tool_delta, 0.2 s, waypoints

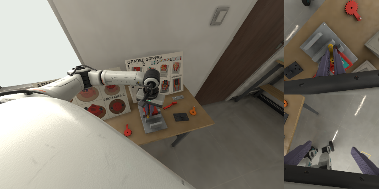R 393 272 -31, 0 100 0, 52 0 -85, 128. L 42 498 291, 1 100 -1, -94 1 35, 11. Base. Head 34 49. Camera 568, 0 75 66, 100 0 0

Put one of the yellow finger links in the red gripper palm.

L500500510500500500489 B500500500 E500500
